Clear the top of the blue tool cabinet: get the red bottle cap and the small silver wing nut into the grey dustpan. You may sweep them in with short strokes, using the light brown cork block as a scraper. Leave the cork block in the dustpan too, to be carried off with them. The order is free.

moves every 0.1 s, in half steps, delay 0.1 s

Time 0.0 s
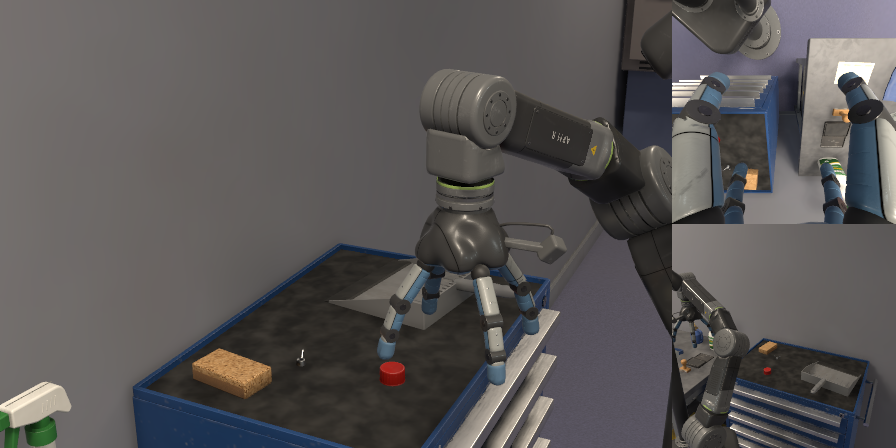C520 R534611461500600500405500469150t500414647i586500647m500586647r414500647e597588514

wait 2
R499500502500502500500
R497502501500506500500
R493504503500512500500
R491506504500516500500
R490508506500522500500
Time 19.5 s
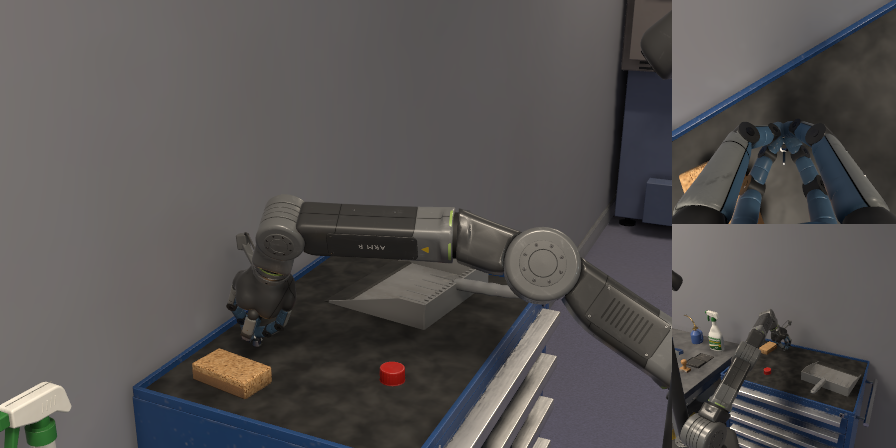C520 R464660571473586544592537484002t500492646i507499646m500510647r490499648e570616522

hold
hold
hold
R500500500
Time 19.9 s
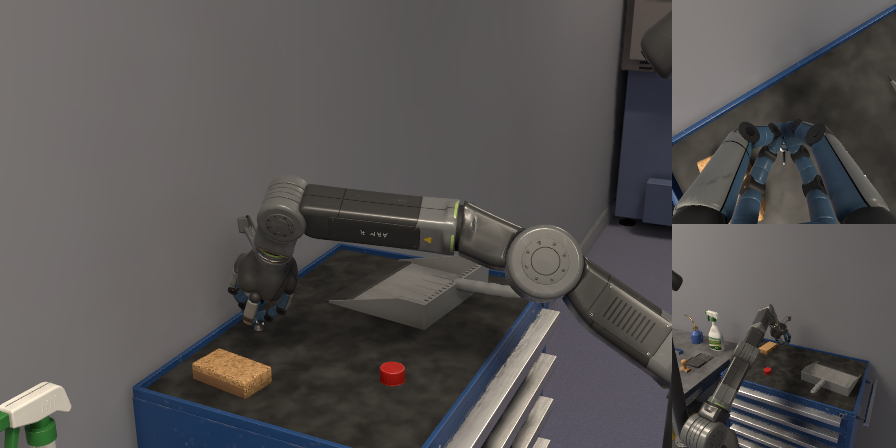C520 R465655570473586544592537484002t500492646i507499646m500510647r490499648e570615522

Rr511501494
R513496510500496500500
R538490527500488500500
R571482549500478500500r510501495
R597476564500468500500e618410544
R612478574500462500500t500506497i491501495m499490494r512501494
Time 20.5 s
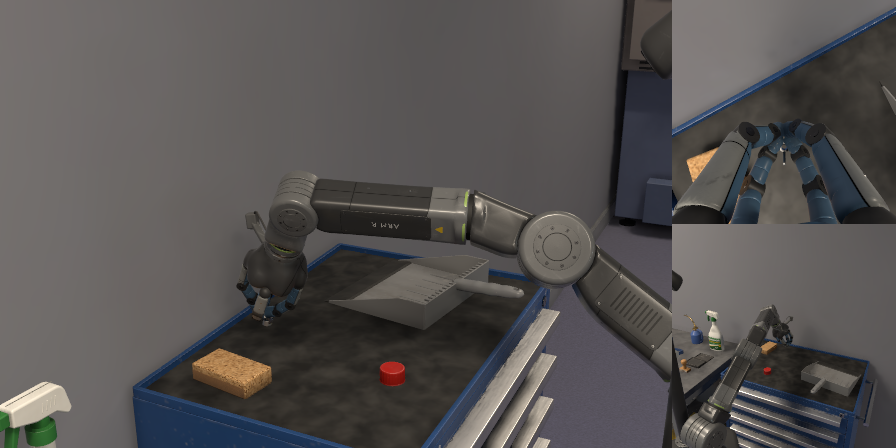C520 R472653575470586542593537492002t500492646i507499646m501510647r490499647e582605527

R617482577500460500500i490501494m499488493r513501493
R619492578498460499500t500507496i489501494r514501493
R617498577498460499500
R620500580498460499500m498488494
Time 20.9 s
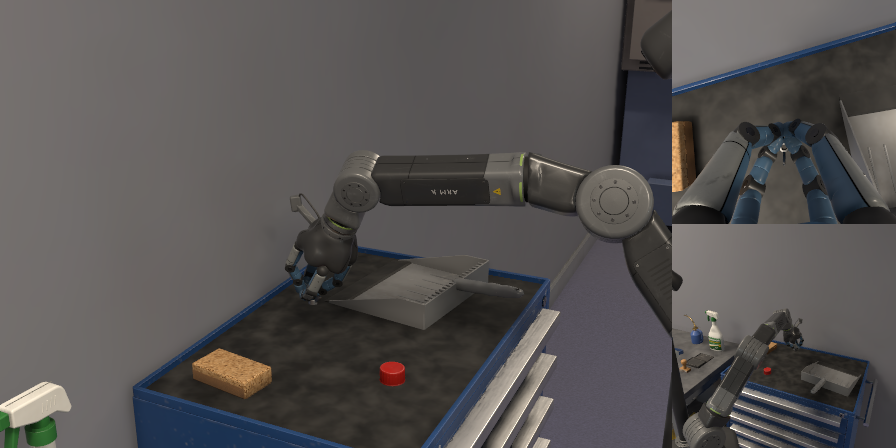C520 R491650588461586534592536513001t500492646i507499646m501509647r490499647e603595534

R619498585500460500500
R618502587500460500500e607516559
R612512585500462500500e606542577
R599530575498466499500e597556579
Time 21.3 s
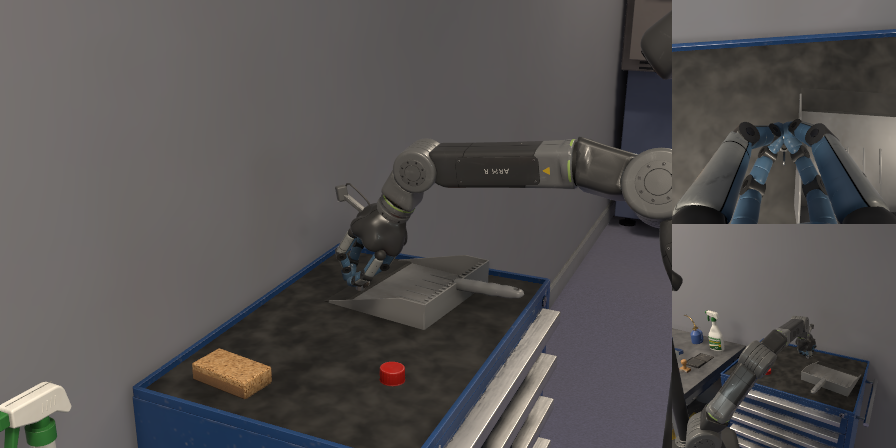C520 R510650601455586525587536534001t500492646i507499646m500510647r490499647e621596542

R577550558500474500500r514501492
R549562536500482500500
R525562517
R509548505
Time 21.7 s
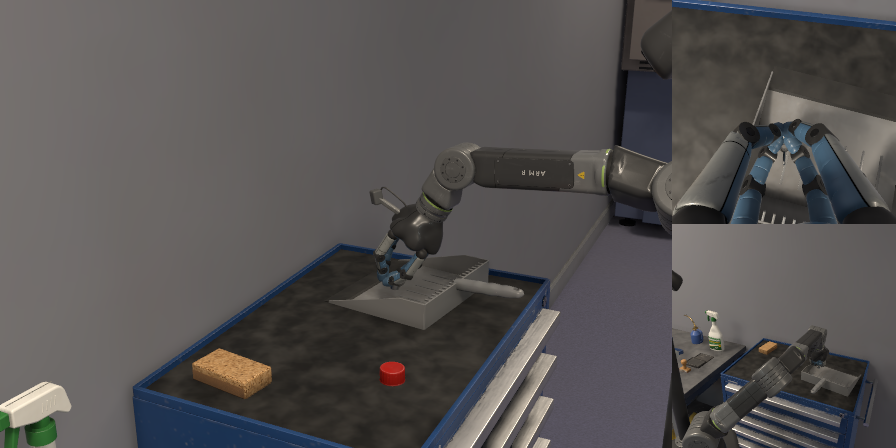C520 R523658611452586518581536546001t500492646i507499646m500510647r490499647e631603551

hold
hold
R500502500
hold
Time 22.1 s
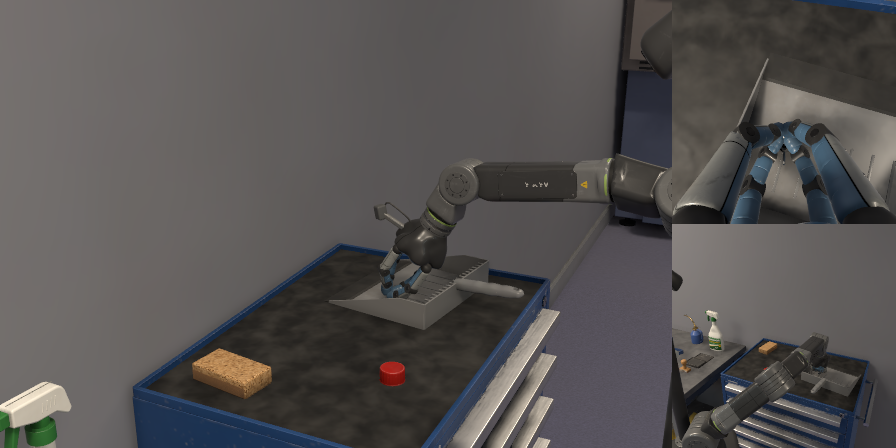C520 R523663611452586517581536547001t500492646i507499646m500510647r490499647e631604551

hold
Rt500503498i495501497m499494497r507501496
Rt500499500i499500500m500499500r501500500
Ri501500500m500501500r499500500
Rt500499500i502500500m500502500r499500500
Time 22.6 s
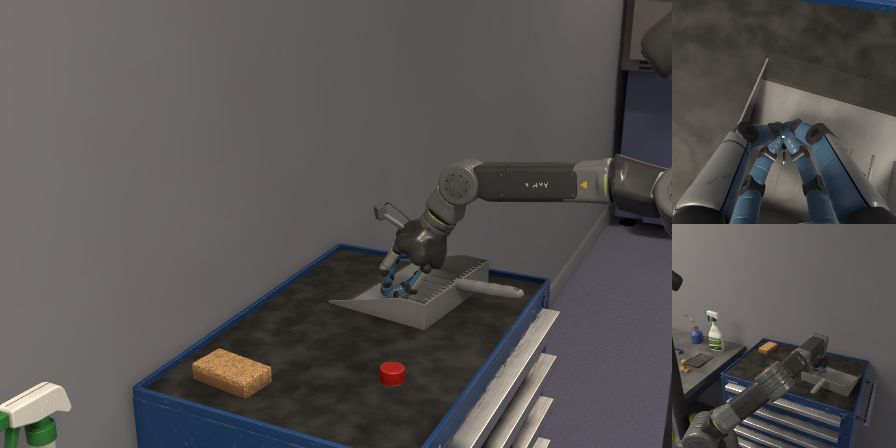C520 R523663611452586517581536547004t500491647i508499647m501511648r489499648e631604551

Rt500498499i502500499m500502499r498500499
Rt500497499i503500499m500502499r498500499
Rt500492500i509501500m500508499r492501499
Rt500487501i514501501m499512500r488501500
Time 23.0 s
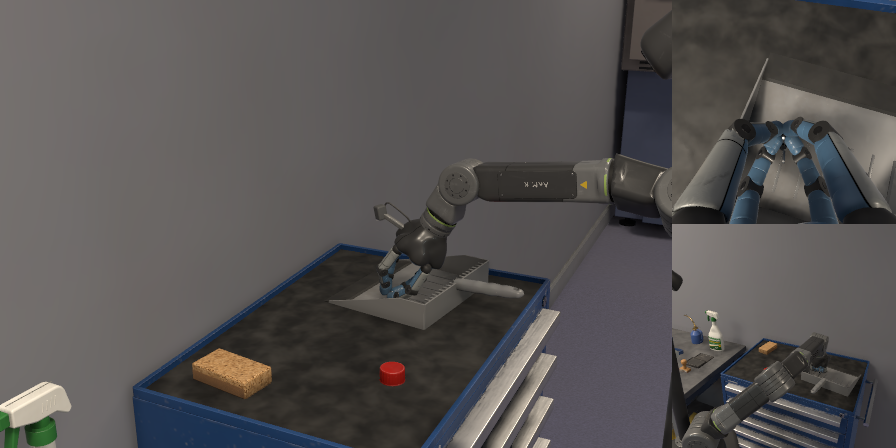C520 R523663611452586517581536547011t500487646i511499646m501514646r486499647e631604551

Rt500488501i514501501m499512500r488501500
hold
hold
Rr499500500
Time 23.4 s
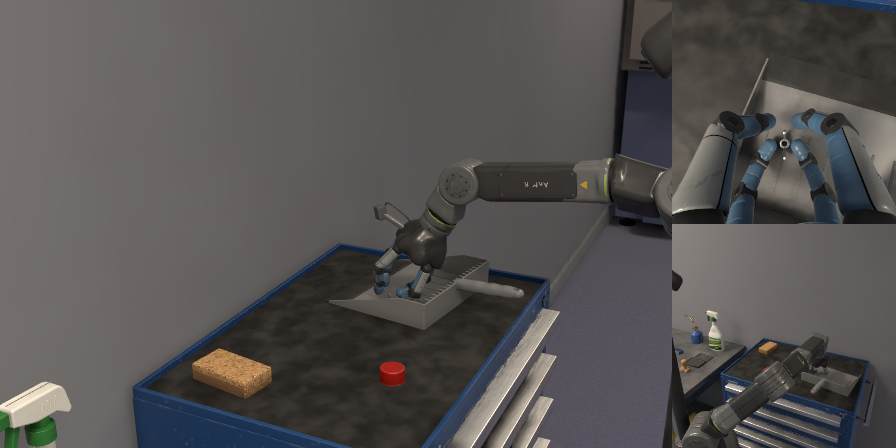C520 R523663611452586517581536547035t500475647i525500647m500526646r474500647e631604551

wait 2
R499472497
R499444490499502502500
R497420466501508503500e510472476
R496420437501514503500e516456458
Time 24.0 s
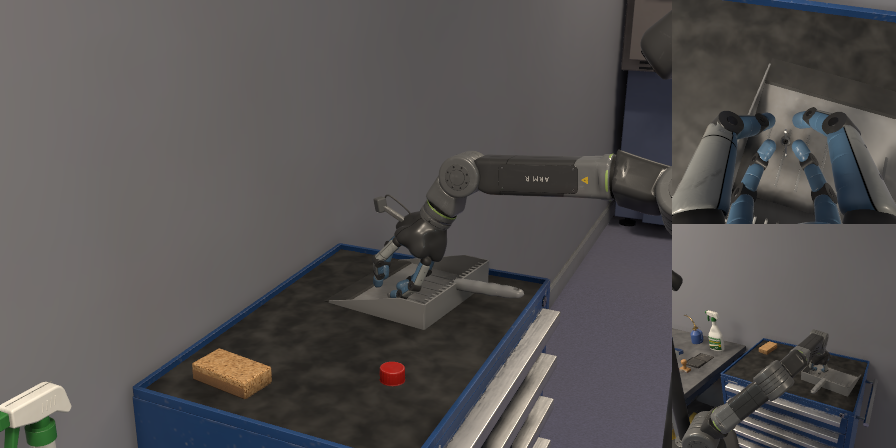C520 R523656609451585518581537546035t500475647i525500647m500526646r474500647e631602550

R492438404501518503500
R488464383501520503500
R487488369501520503500e518440422
R486500364501520503500e513444419
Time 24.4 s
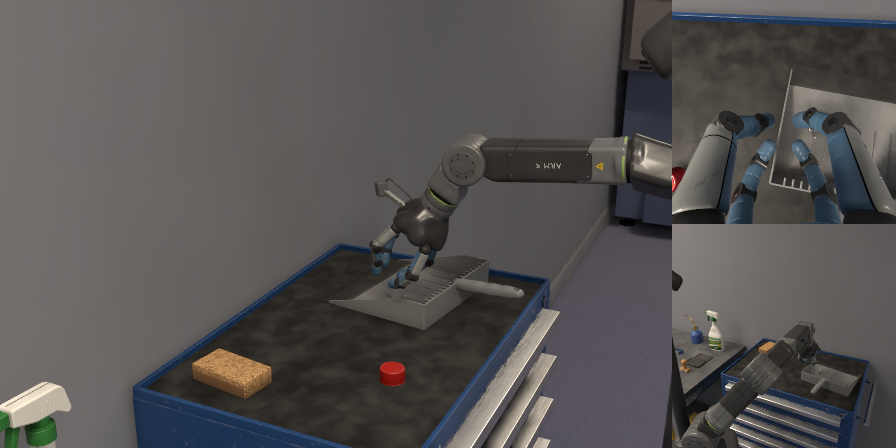C520 R522648592452584524585538537035t500475647i525500647m500526646r474500647e635592538

R489508366501518503500e505446413
R487512369501518503500e498450413
R489512370501518503500e494458415
R487508369501520503500e491462413
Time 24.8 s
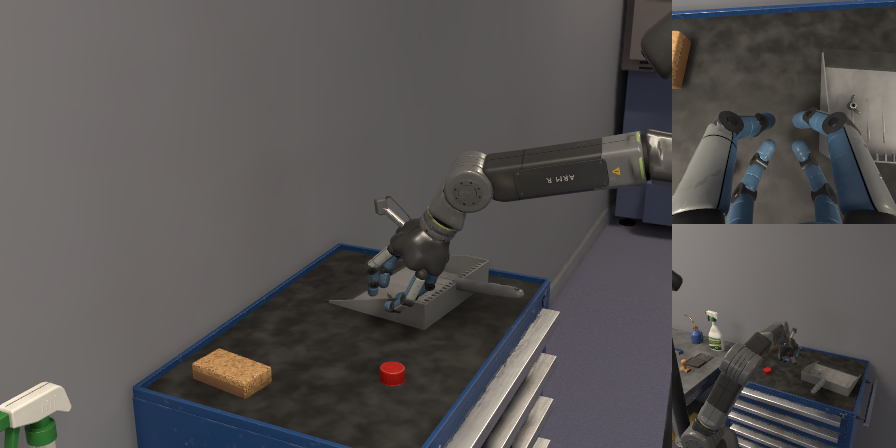C520 R520649570453583530588539528035t500475647i525500647m500526646r474500647e635583524

R490506376503518502500
R492506388502516501500
R496508409502514501500
R496506428499512502500
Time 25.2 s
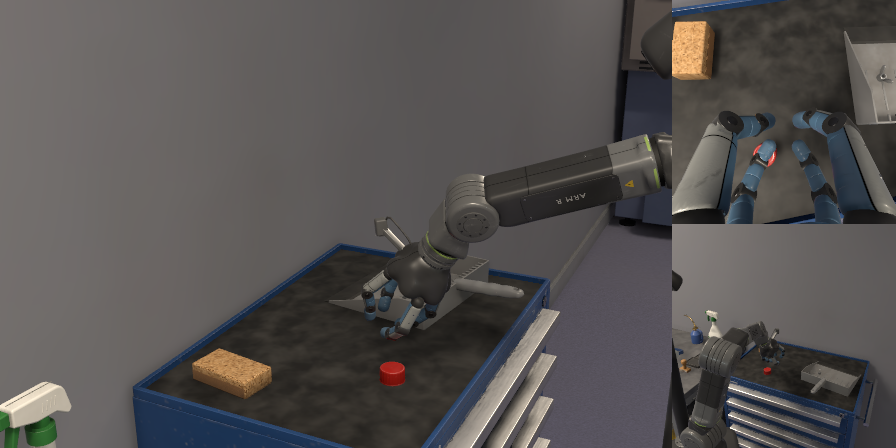C520 R518650550455582536590540519035t500475647i525500647m500526646r474500647e634578510

R499504455
R500502477500504500500
hold
hold
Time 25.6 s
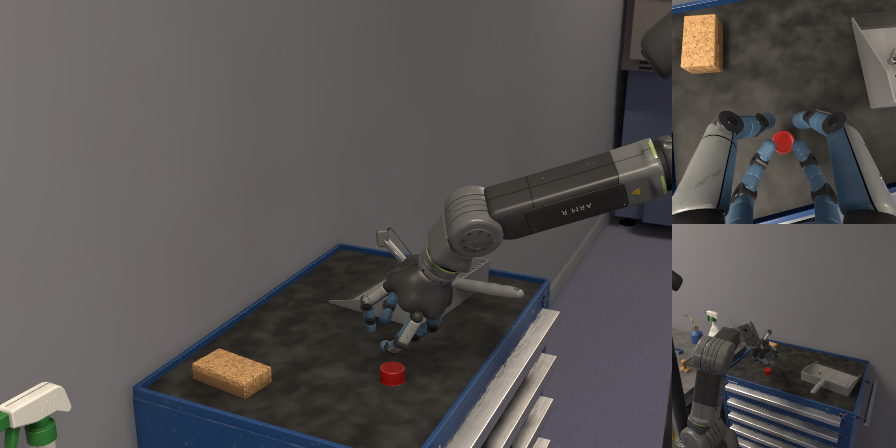C520 R518651545456582537590541516035t500475647i525500647m500526646r474500647e634578507

hold
R496506502t500497500i503500500m500502500r498500500
R493512503t500492500i508500500m500508500r492500500
R491520504t500487500i513500500m500513500r487500500
R491524504t500484500i517500500m500517500r483500500
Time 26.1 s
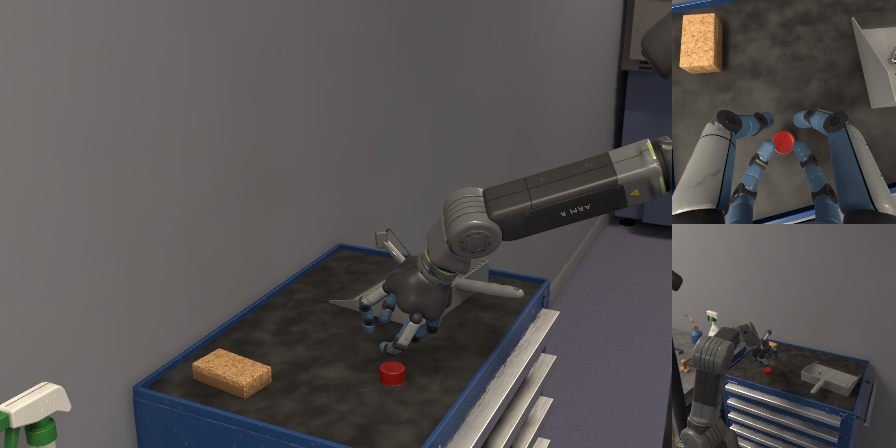C520 R518652545456582537590540516044t500470647i530500647m500530646r470500647e632578506

R491530507t500482500i518500500m500518500r482500500e481500496
R491536507t500488500e483502506
R492536505e485504514
R493534503e486504512
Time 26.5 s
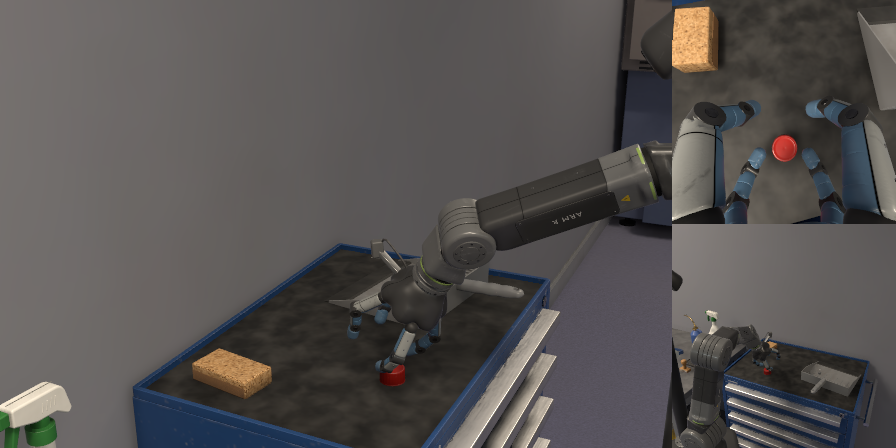C520 R516657546457582537590540516081t500451647i548500647m500548647r452500647e629578506

R496530502e489502507
R497526501e489502503
hold
R498508499
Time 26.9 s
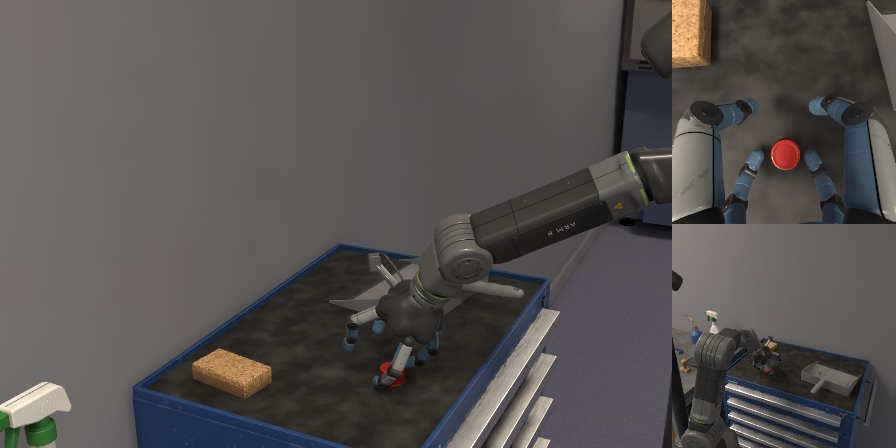C520 R516662546457582537590540516084t500450647i549500647m500550646r451500647e627578507

R500502500
Rr499500500
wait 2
Rt500506500i494500500m500495500r506500500
R501500498t500512500i489500500m500489500r511500500
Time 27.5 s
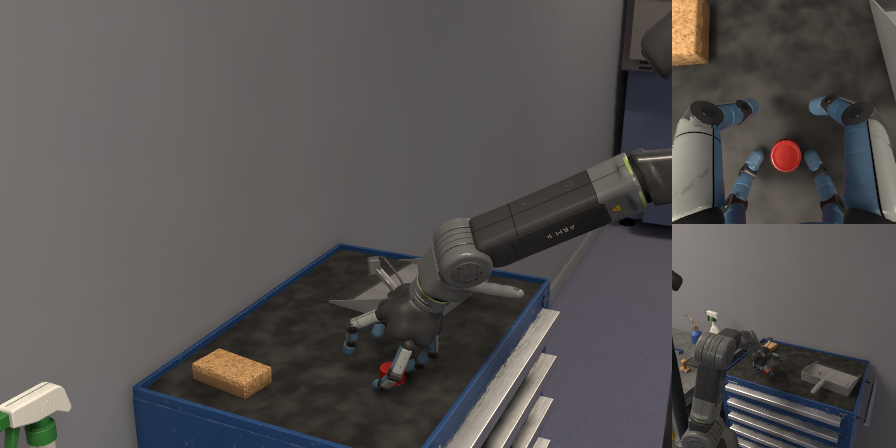C520 R516663546457582537590540516083t500450647i549500647m500549646r451500647e627578507

R502500497t500512500i488500500m500488500r512500500
Rt500504500i493500500m500492500r507500500
Rt500505498i492500498m500493498r508500498
R503500499t500503500i498500500m500498500r502500500
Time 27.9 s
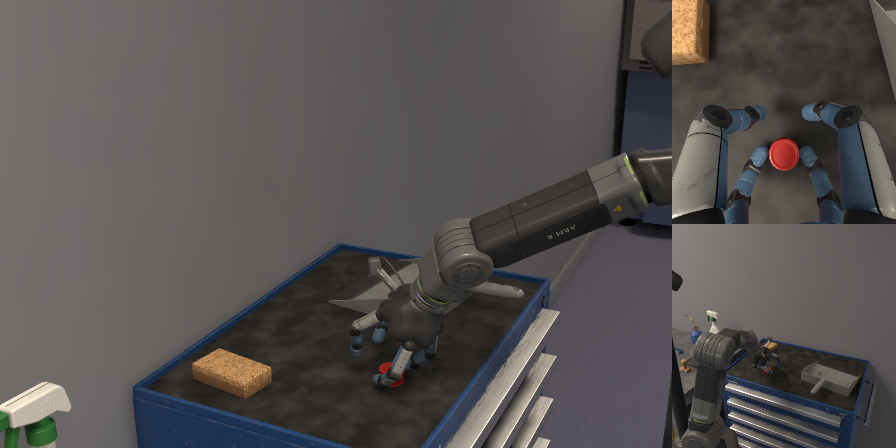C520 R516663546457582537590540516061t500461647i538500647m500538647r462500647e627578506

Rt500503499i497500499m500497499r503500499
R504500498t500507498i490500497m500489497r511501497
Rt500512495i481500493m500480493r520501493
R502496497t500512496i482500494m499480494r520501493
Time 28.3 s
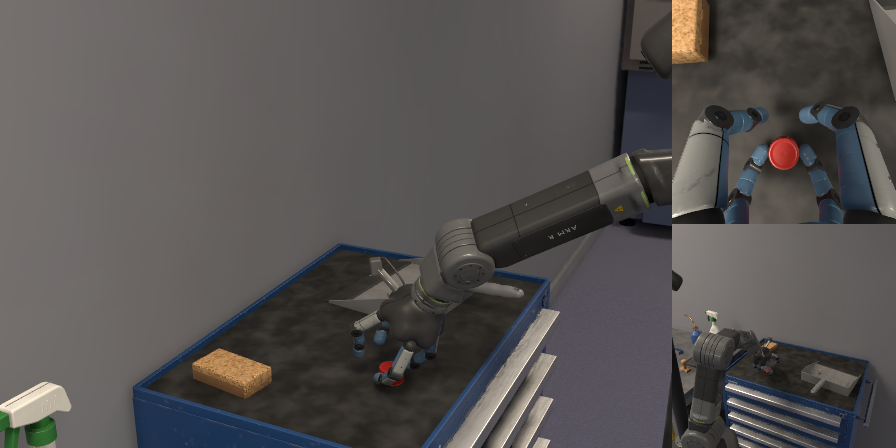C520 R516663545457582537590540516050t500468645i530500644m502534645r466498645e627578506

R503482499t500505499i492500498m496487496r513503496
R501464498t500491504i514500506m496506503r494504503
R499446497m495508504r491508504
R499440495m494508503r492509503
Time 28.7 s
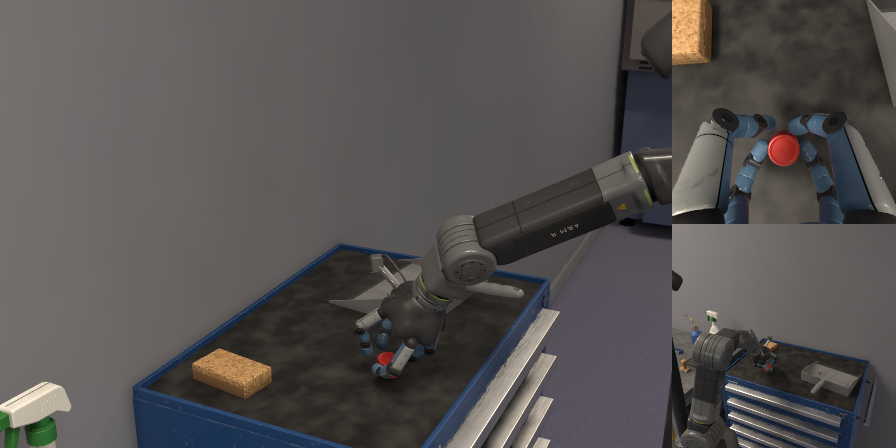C520 R517659545457582537590540516045t500471645i525500644m505532645r468495646e629578507

R499452497t500497501m493504501r495507501
Rm494502500
R500492500m495500500r500502500
Rm497498500r502501500
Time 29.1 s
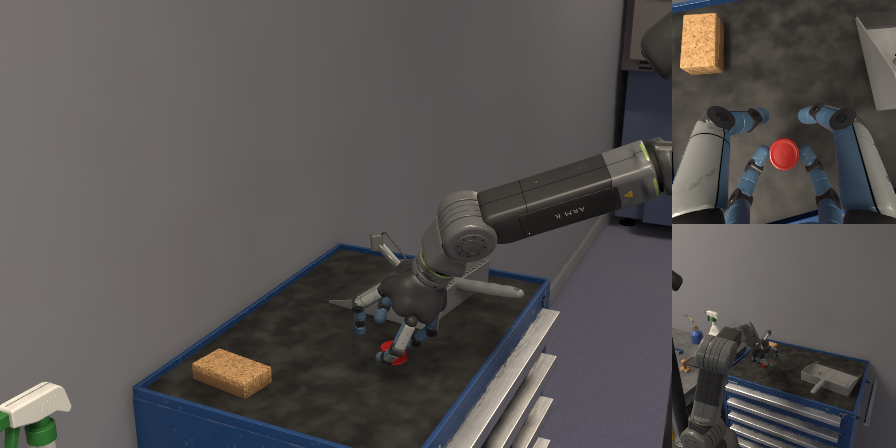C520 R516652545456582537590540516057t500466646i534500647m498539648r461502648e632578509

Rm498497500r504500500
R500500500m499496499r505500499
R501492514500502500500m500495499r505500499e499500497
R501478542500504500500m500495499r505500498e496500502
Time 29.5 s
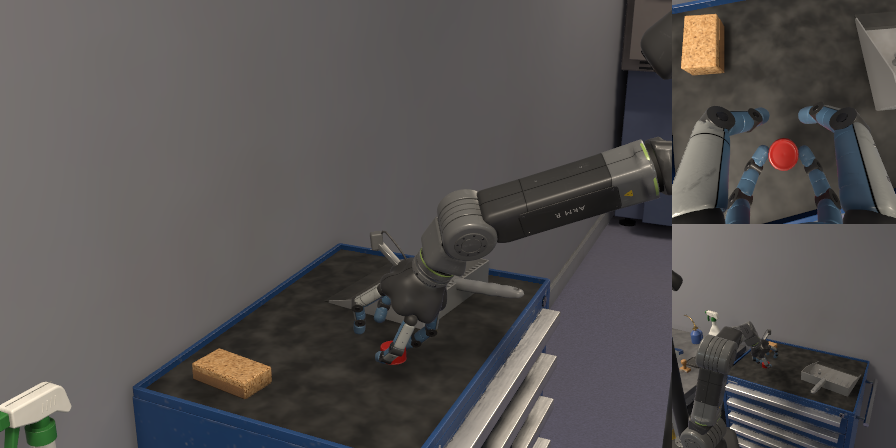C520 R516652545457582537590540516057t500466646i534500647m498538648r462501648e632578509

R504462575500510500500m500494499r506501498
R505450601500514500500
R507450618500516500500m499494498r505502499
R502460629500516500500r505502499
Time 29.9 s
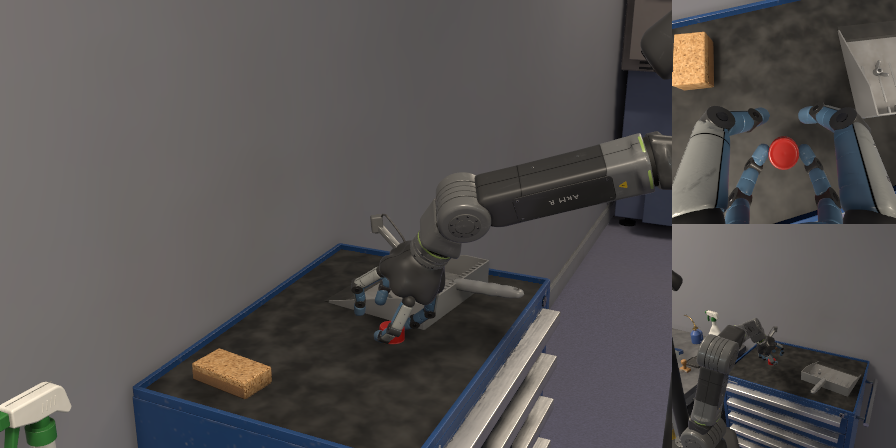C520 R517646557459582540591540511055t500466646i534500647m500536647r464500647e630579512

R503480637500516500500m499495498r505502499
R504500642500518500500m498495499
R507516644502518501500r505503499
R506526643502518501500r505503499
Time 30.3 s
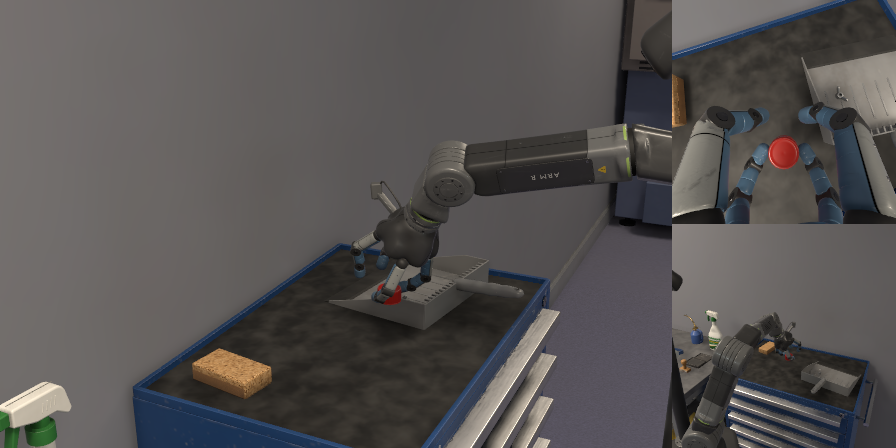C520 R517642580463582543592540502053t500466646i534500647m501535647r465499647e627584525

R502530641502516501500
R502532638502516501500m497495499
R504532638500518500500m496495499r505504499
R505534636502518501500
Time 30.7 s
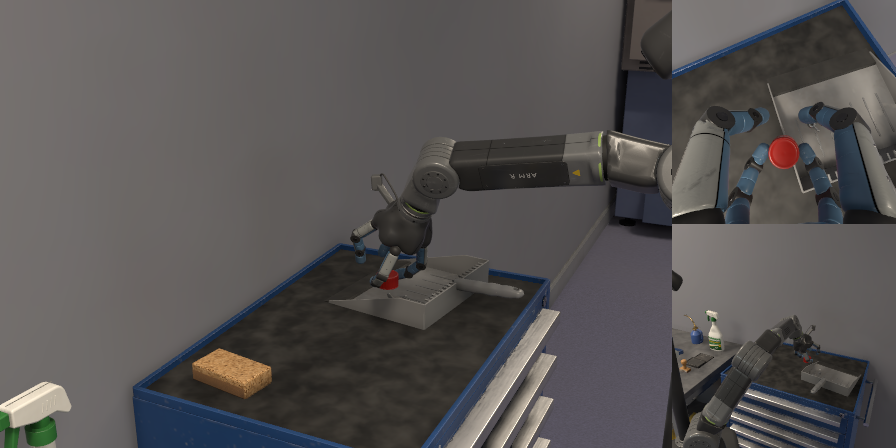C520 R518647604467582547591541493053t500466646i534500647m501535647r465499647e621593538

R506542622502516501500
R505552601503512499500m496495498
R505558570
R504554540m495495498r506504499
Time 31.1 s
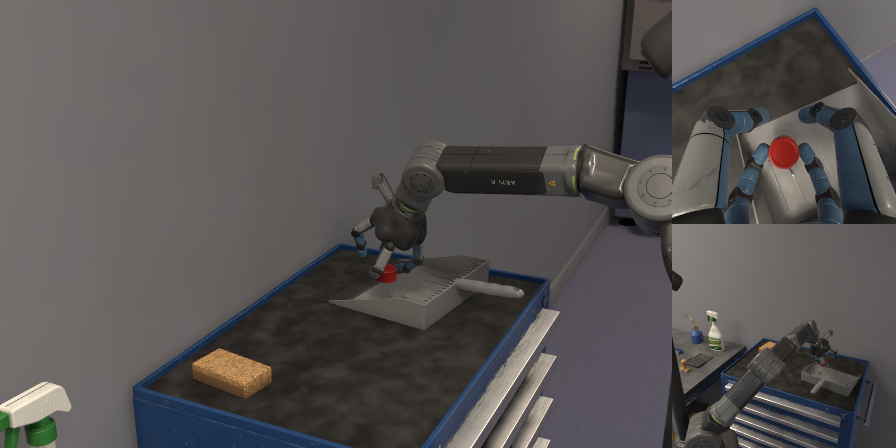C520 R519655624471582549590540485053t500466646i534500647m501535647r465499647e615602547

R503542518
Rr506505498
Rr506505498
hold
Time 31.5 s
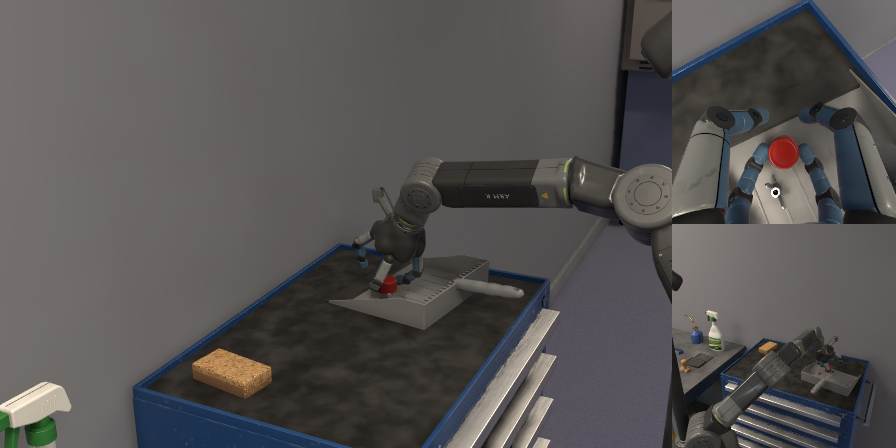C520 R519661627472582550590540485054t500466646i534500647m500535646r465499647e615604549

hold
Rt500494500i506500500m495500499r499505499
Rt500488500i512500500m495507499r492505499
Rt500488500i512500500m495511499r489505499
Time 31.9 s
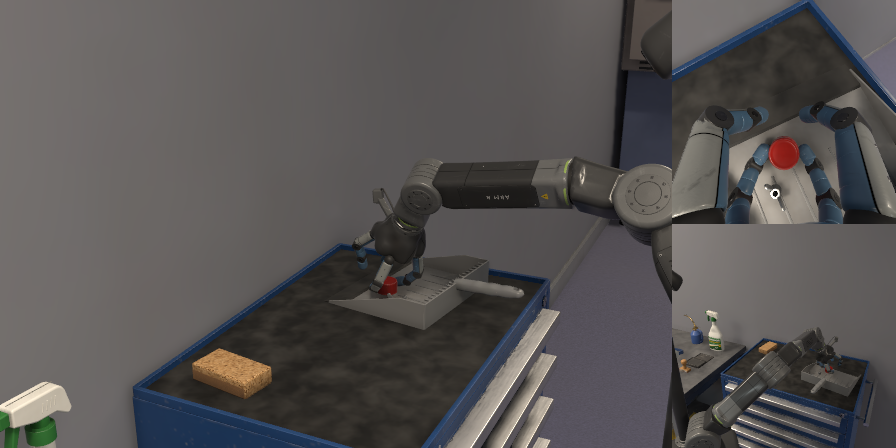C520 R519661627472582550590540485063t500460646i539500647m498538646r462501647e615604549

Rm497510500r490503499
Rm500508500r492500500
Rm504503501r497497501
Rr500496501
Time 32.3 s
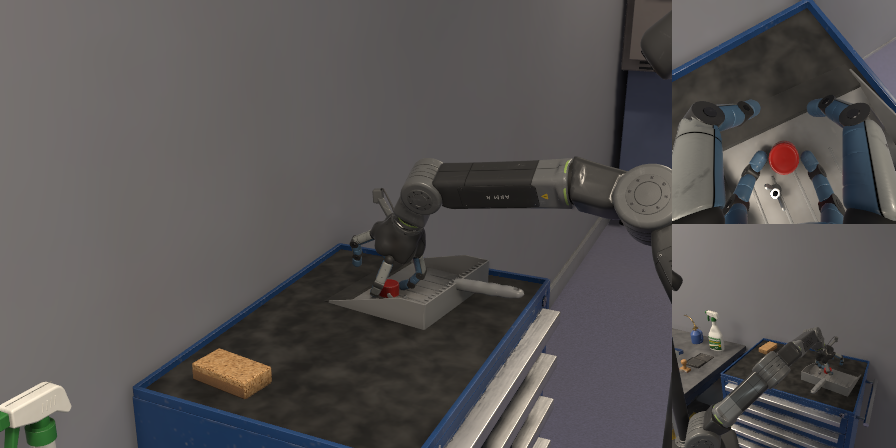C520 R519661627472582550590540485080t500453646i547500647m497548646r452503646e615604549

hold
Rm501499500
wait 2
R498472496
R490444489500498500500
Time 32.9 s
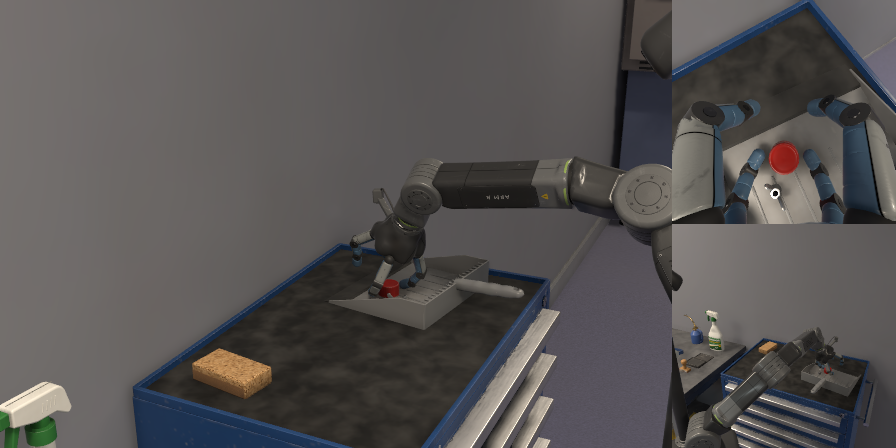C520 R519661627472582550590540485079t500453646i547500647m500548647r453500647e615604549

R469426465500494500500
R448436439499490502500
R432458415500486500500
R423480403498484499500
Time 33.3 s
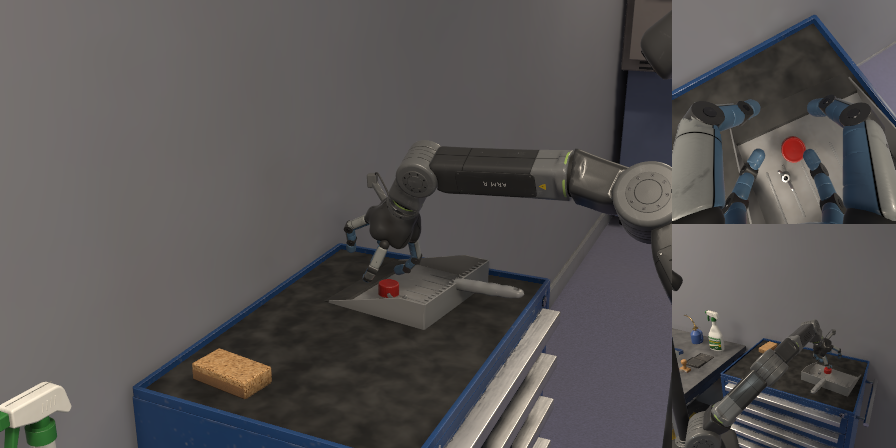C520 R514650621470582549591541488079t500453646i547500647m500548647r453500647e613601546

R420494396498484499500
R419500394498484499500
R417502393500486500500
R415502392500484500500
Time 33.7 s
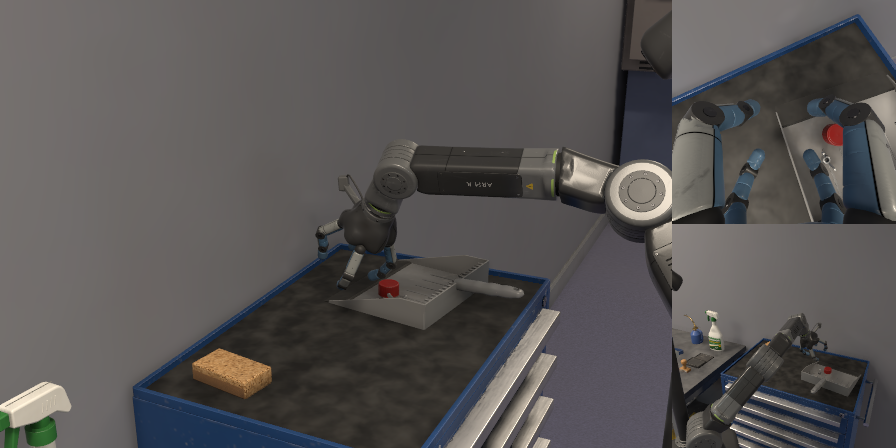C520 R501649604466582545592540496079t500453646i547500647m500548647r453500647e607600542

R416502394500484500500
R418500395500484500500
R416500399498484499500
R415500401498484499500
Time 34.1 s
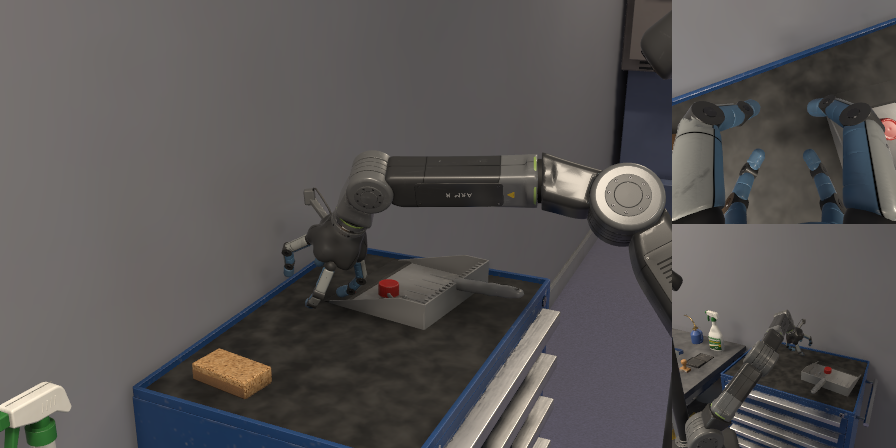C520 R487649585462582542592540505079t500453646i547500647m500548647r453500647e598601538

R412502401500484500500
R414502398500484500500
R413502395500484500500
R416498394500486500500
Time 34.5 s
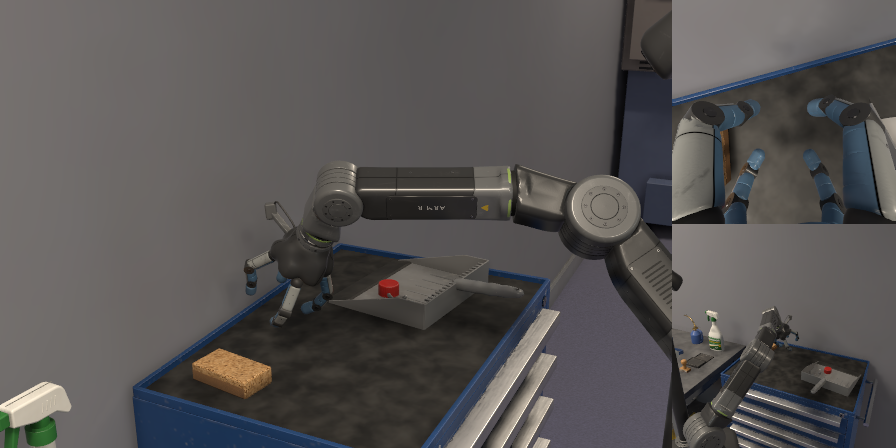C520 R472649568459583538591540513079t500453646i547500647m500548647r453500647e587605533

R422498400500486500500
R430498410500488500500
R443500427500488500500
R455500443500490500500
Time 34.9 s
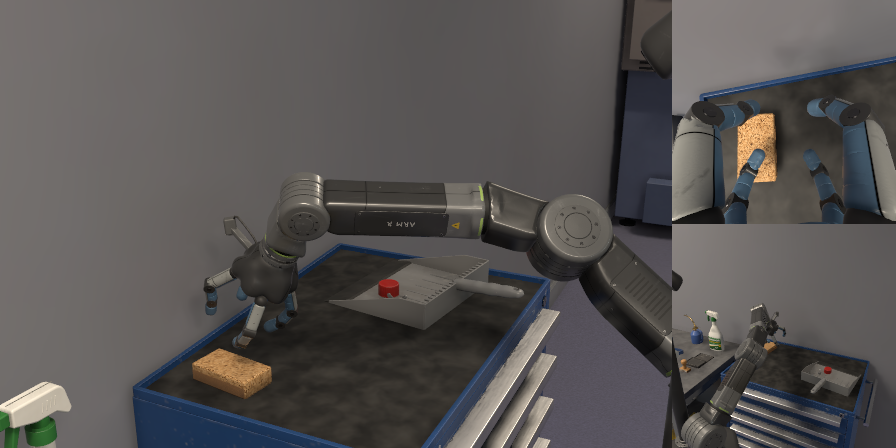C520 R459649552456583535590539520079t500453646i547500647m500548647r453500647e576611526

R472500465
hold
hold
hold
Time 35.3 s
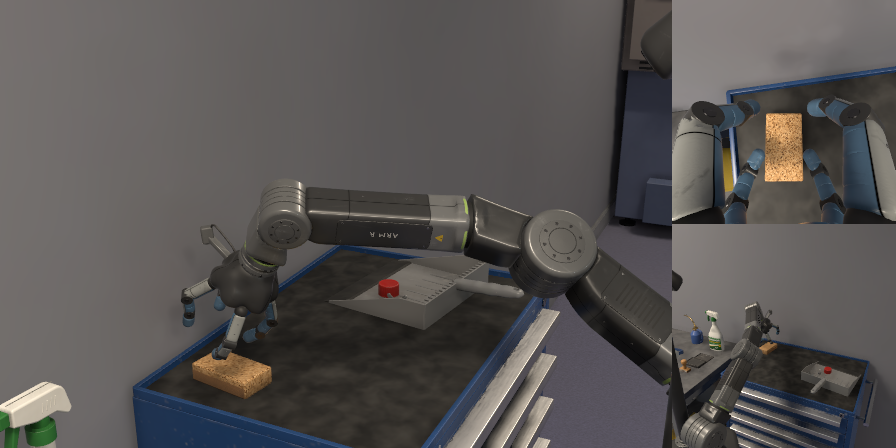C520 R455649546455583533589539523079t500453646i547500647m500548647r453500647e573612524

R493516503t500497500i503500500m500502500r497500500
R486532508t500492500i509500500m500508500r491500500
R483548509t500487500i514500500m500513500r486500500
R485550505t500483500i517500500m500517500r483500500
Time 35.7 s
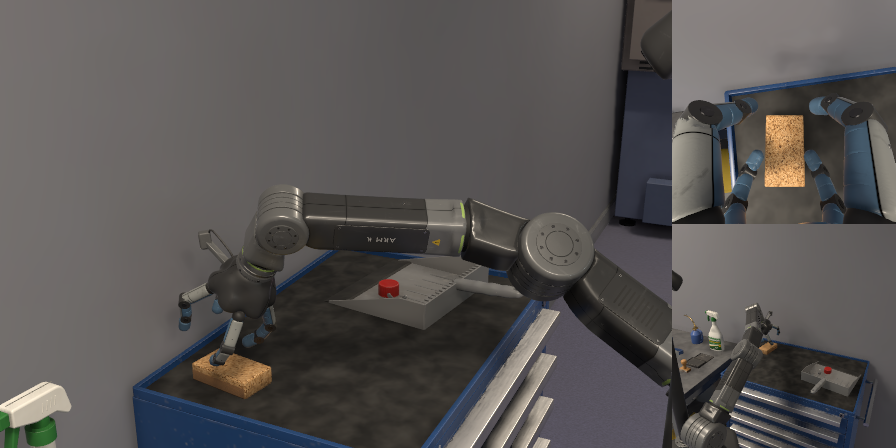C520 R453653547455583533589539523093t500445647i554500647m500554647r445500647e572615524

R492544502t500486500i514500500m500514500r486500500
R497538501
R499522502
hold
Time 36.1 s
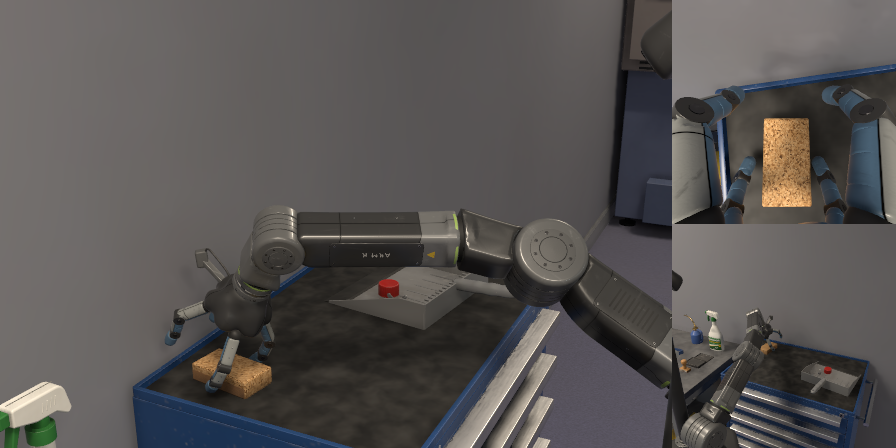C520 R452660547455583533589539523120t500432647i568500647m500568647r432500647e571616525

hold
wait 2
Rt500509500i496500500m500495500r504500500
R501500498t500515500i490500500m500489500r510500500
R503500499i489500500m500488500r511500500
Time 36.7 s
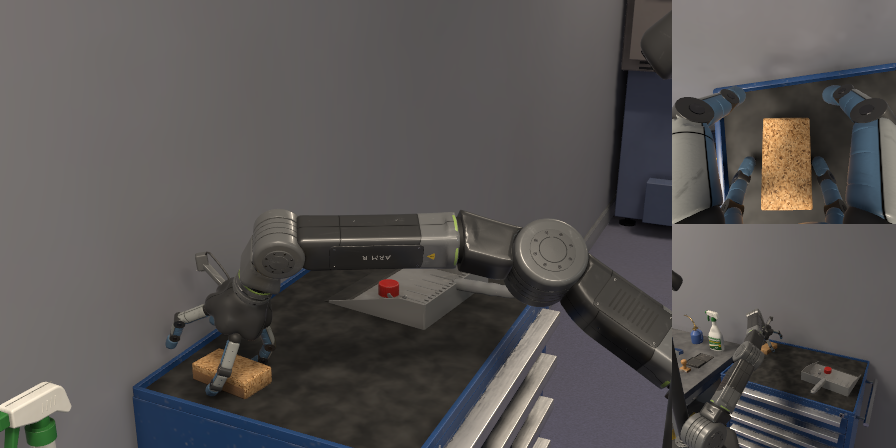C520 R452660547455583533589539523108t500439647i564500647m500563647r436500647e571616525

R504500498t500506500i489500500m500488500r511500500
Rt500502500i489500500m500495500r511500500
Rt500502500i496500500m500495500r504500500
R503502499t500504500i495500500m501500500r500500499
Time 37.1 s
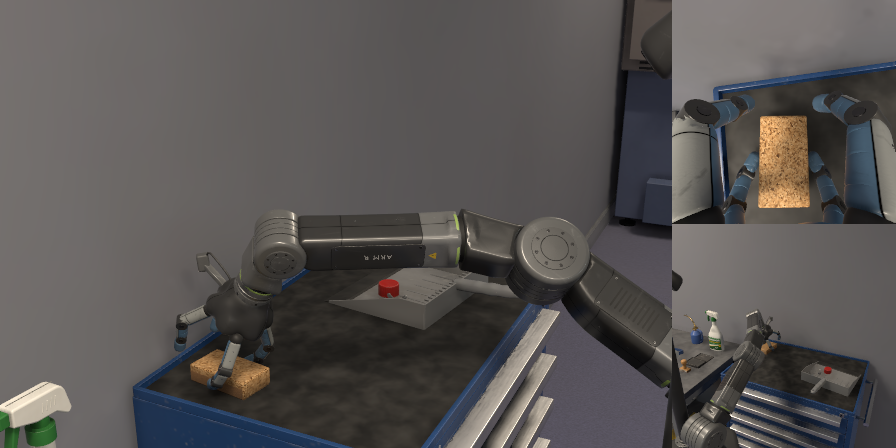C520 R452660547455583533589539523092t500446647i552500647m500554647r447500647e572616526

Rt500496500i497500499m500496499r503500499
R504500500t500501500i489500499m500488499r512500499
R503496499t500507499i481500496m499479497r521500497
R502482501t500513498i478500495m499476495r525501495
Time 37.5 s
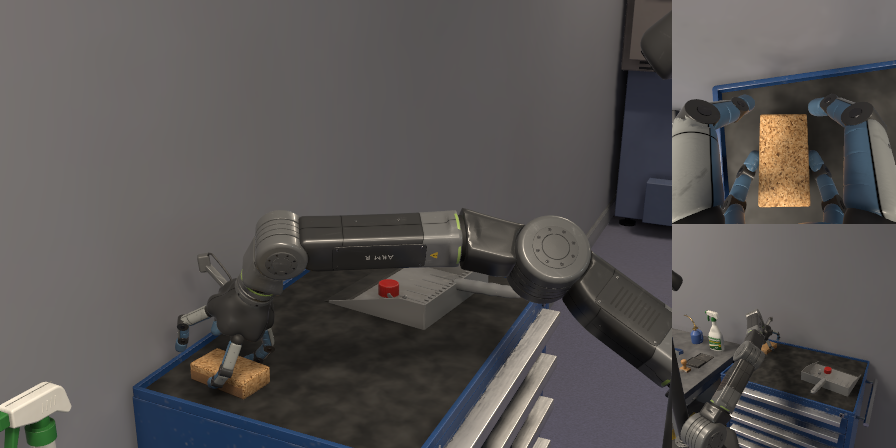C520 R453660547455583533589539523084t500448647i542500646m503549646r451497646e572615526

R498466499t500508499i487500497m497482496r519503496
R498448499t500497501i515500503m496505501r495504501
R501440498m491507502r492507502
R502454497m490508502r492507502
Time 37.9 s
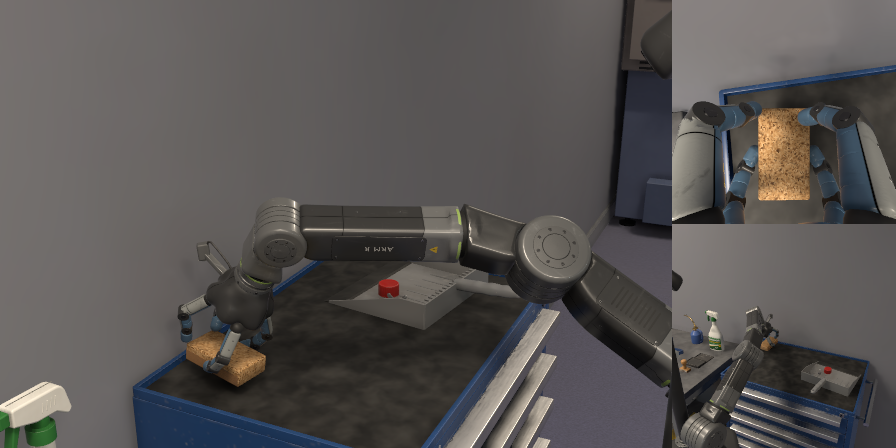C520 R453653547455583533589539523082t500452647i543500646m504549647r451496647e572615524

R502474497r497507500
Rm495501500r500507500
Rm497498499
Rr503504499
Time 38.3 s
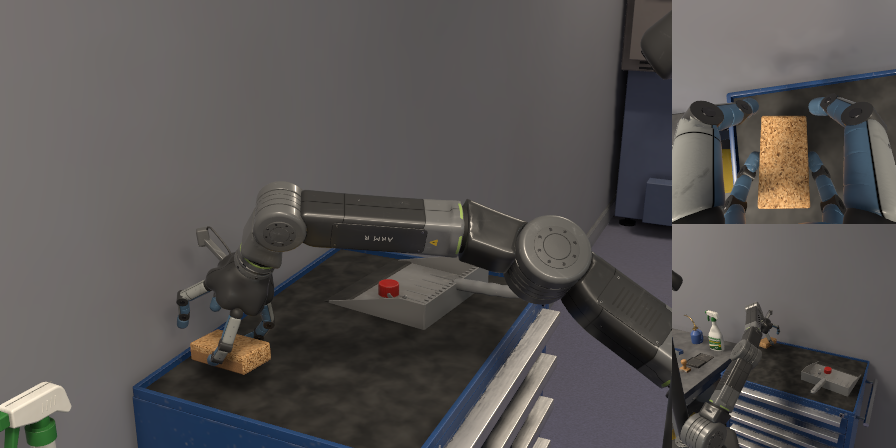C520 R453650546455583533589539523089t500450647i549500647m498555647r445502647e571614523

Rm499495499r505503499
Rm499494499r506502499
Rm499493500r506501500
Rm498493500r507501500
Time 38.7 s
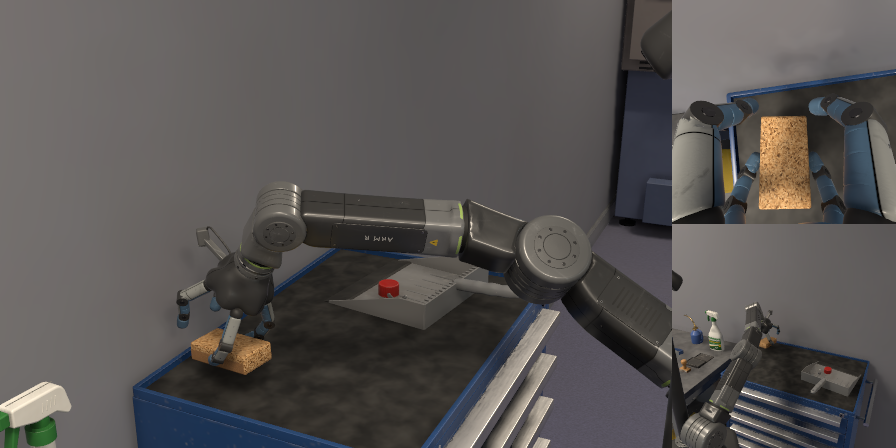C520 R453650546455583533589539523087t500450647i549500647m500554647r446502647e571614523

Rm498493500r508501500
Rm498493499r508502499
Rm498492499
Rr508503499
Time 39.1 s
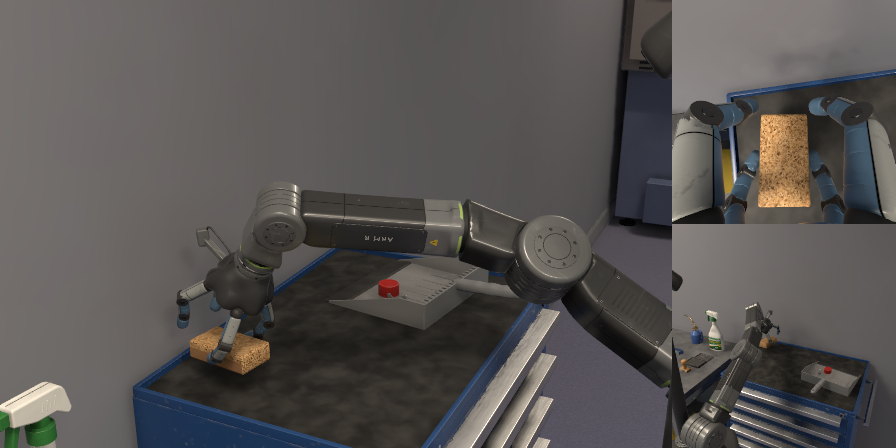C520 R453650546455583533589539523085t500450647i549500647m501552647r449500647e571614523

Rm497492499
R508496510m496492499
R528486531r508503499
R554476558m495492499r508504499
